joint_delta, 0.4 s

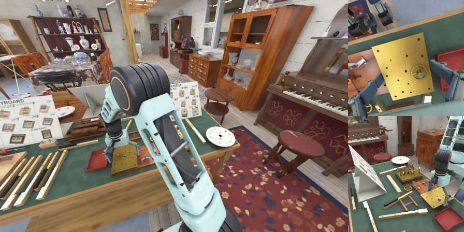R joints -21 32 5 100 -3 48 31, 483 214 23, 0 0 -100, 5 100 0, 138. Torso joints 230. Base. Camera 2 103 603, 76 -30 -58, -37 -93 0

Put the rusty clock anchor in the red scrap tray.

R501489501495501516499500 B500500500
